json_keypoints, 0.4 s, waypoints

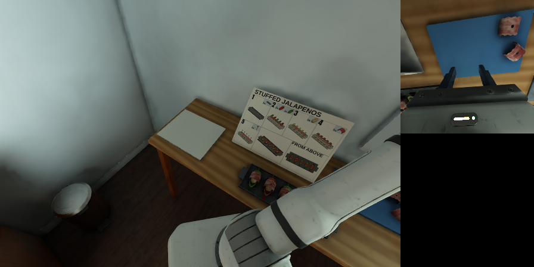R 179 -569 907, 0 1 -100, -72 -69 -1, 55. Base. Head -9 48. Camera 1 137 1568, 65 -11 -75, -16 -99 0
{"arm": {"points": [178.9, -569.4, 1026.5, 206.5, -542.7, 906.8, 152.4, -594.5, 906.3]}, "base": [0.0, 0.0, 0.000], "head": [-0.160, 0.846]}

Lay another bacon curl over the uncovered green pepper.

{"arm": {"points": [154.1, -705.3, 1012.9, 181.9, -680.3, 892.9, 126.5, -730.7, 892.9]}, "base": [-0.1, -0.1, 0.000]}
